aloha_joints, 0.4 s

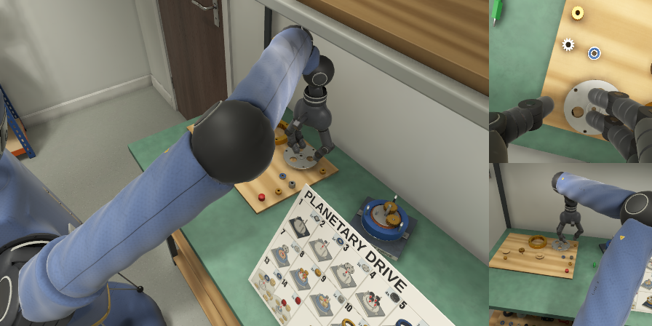R joints 136 19 -129 86 -74 43 41, 834 -146 102, 1 -1 -100, -28 96 -1, 40, tips 0 -32 177, 15 31 178, -15 31 178. Torso joints 339. Base. Camera 293 -747 844, 34 62 -71, 87 -49 -2
[2.377, 0.336, -2.255, 1.500, -1.287, 0.758, 0.724, 0.26, 0.000, -0.032, 0.177, 0.015, 0.031, 0.178, -0.015, 0.031, 0.178, 0.339, 0.000, 0.000, 0.000]

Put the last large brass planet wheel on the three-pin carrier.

[2.345, 0.266, -2.148, 1.543, -1.265, 0.744, 0.910, 0.26, 0.000, -0.032, 0.176, 0.015, 0.031, 0.178, -0.015, 0.031, 0.178, 0.340, 0.000, 0.000, 0.000]
